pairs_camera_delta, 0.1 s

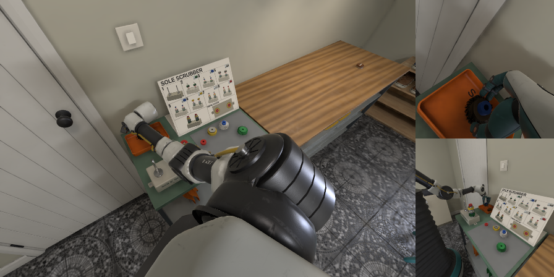R -334 -26 879, 0 61 79, -77 -50 39, 49, tips 15 13 125, 24 76 125, 6 77 125, -10 43 56, -22 42 51. Base. Head -57 52. Camera 750, 0 -61 -79

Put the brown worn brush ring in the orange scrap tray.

position x=+0 y=+20 z=+27 rotation rx=-0.1 ry=+0.1 rz=+0.0 grip=-14 thumb thumb_x=+1 thumb_y=+12 thumb_z=-1 index index_x=-1 index_y=-6 index_z=-1 middle middle_x=+0 middle_y=-6 middle_z=-1 ring ring_x=+0 ring_y=+0 ring_z=+0 little little_x=+0 little_y=+0 little_z=+0 | base forward=+0 left=+0 turn_left=+0.0 | head pan=+0.2 tilt=+0.0
